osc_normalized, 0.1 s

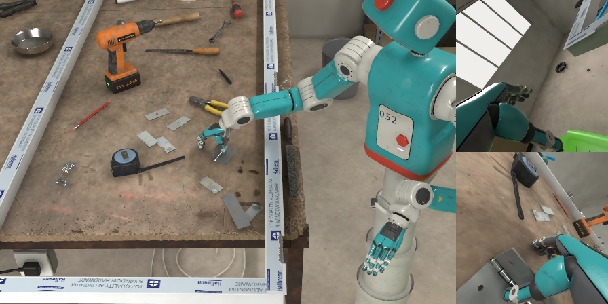R 231 -464 890, 8 0 -100, 39 -92 3, 61, tips 9 -5 81, 13 66 83, 2 66 83, -8 66 80, -18 65 69. L 303 132 962, 34 0 -94, -93 -17 -34, 63, tips 10 8 81, 14 -69 82, 3 -70 83, -8 -70 80, -19 -69 68. Camera 1088 584 1970, -51 -59 -63, -73 68 -4

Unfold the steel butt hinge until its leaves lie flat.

[-0.009, 0.012, 0.021, 0.000, -0.011, -0.001, -0.88, 0.000, 0.000, 0.000, 0.000, 0.000, 0.000, 0.000, 0.000, 0.000, 0.000, 0.000, 0.000, 0.000, 0.000, 0.000, 0.001, -0.004, 0.000, 0.000, 0.000, 0.000, -1.00, 0.000, 0.000, 0.000, 0.000, 0.000, 0.000, 0.000, 0.000, 0.000, 0.000, 0.000, 0.000, 0.000, 0.000, 0.000]
